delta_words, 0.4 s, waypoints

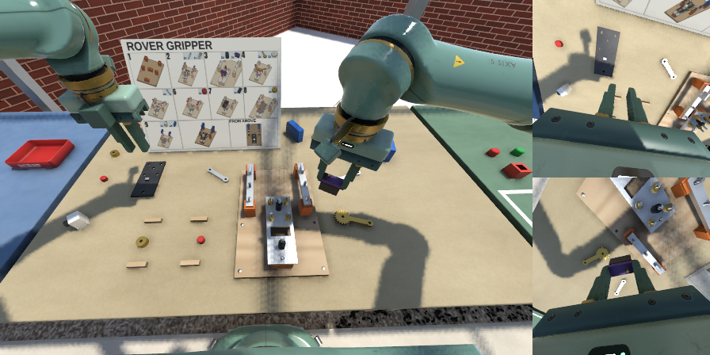R 136 302 240, 1 100 1, -87 1 48, 39. L -280 280 311, 0 100 0, 100 0 3, 21. Base. Camera 431, 0 78 62, 100 0 0

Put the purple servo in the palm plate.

R left 95 down 6 near 62 ccw 26 close 12 L right 0 B500500500
